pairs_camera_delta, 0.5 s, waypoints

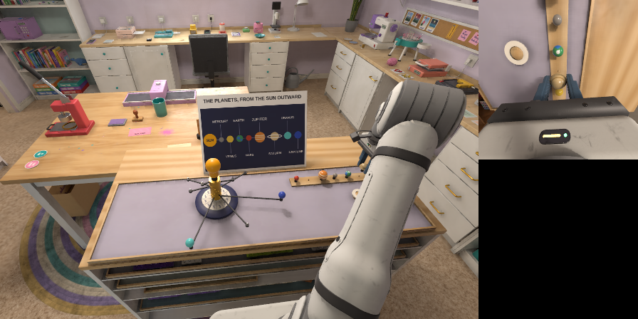R 464 27 843, 1 74 67, -17 -66 73, 32. Base. Camera 658, 0 -74 -67

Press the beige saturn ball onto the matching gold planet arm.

position x=-14 y=-37 z=-43 grip=-5 | base forward=+0 left=+0 turn_left=+0.0
